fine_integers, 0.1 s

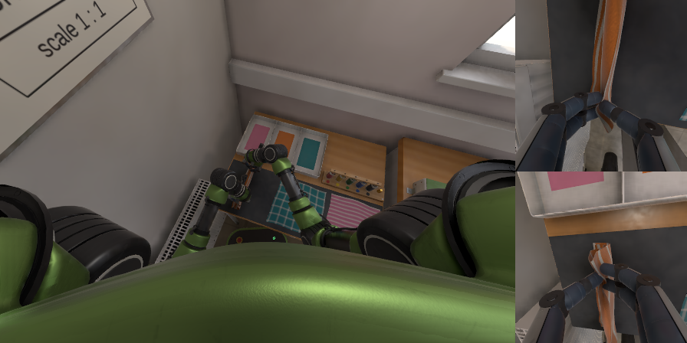R 466 10 83, 7 17 -98, -37 -91 -18, 0, tips 0 -6 143, 12 7 145, -12 7 144. L 307 75 81, 7 16 -98, -37 -91 -18, 0, tips 0 5 142, 12 -7 145, -12 -7 145. Base. Head -3 66. Camera 91 -3 877, 41 -2 -91, -5 -100 0
46648,971,8291,-29104,5653,-497,0,0,-582,14263,1152,685,14477,-1152,662,14447,30680,7532,8075,-29112,5641,-525,0,0,548,14202,1151,-691,14459,-1152,-712,14455,0,0,0,-538,11518

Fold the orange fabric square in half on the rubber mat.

46424,451,7643,-28572,5551,-623,0,0,98,13956,1152,108,14259,-1151,153,14234,30455,7012,7443,-28580,5540,-651,0,0,42,13983,1152,-281,14310,-1152,-244,14274,3,4,2,-547,11496
